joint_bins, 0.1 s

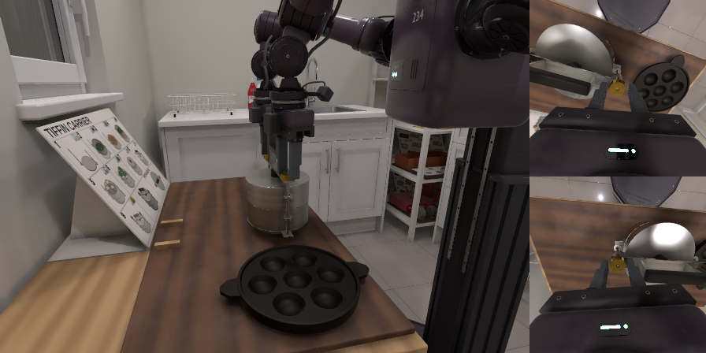R joints 112 28 -112 112 -73 14 151, 422 -88 942, -1 0 -100, -36 93 0, 34. L joints 133 20 -131 123 -49 22 -150, 385 85 945, 0 0 -100, -41 91 0, 39. Torso joints 705. Base. Camera 428 645 1115, 1 -95 -31, -100 0 -2

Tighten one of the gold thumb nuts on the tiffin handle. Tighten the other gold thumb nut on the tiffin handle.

128 128 128 128 128 128 128 102 128 128 128 128 128 128 128 99 128 128 128 128
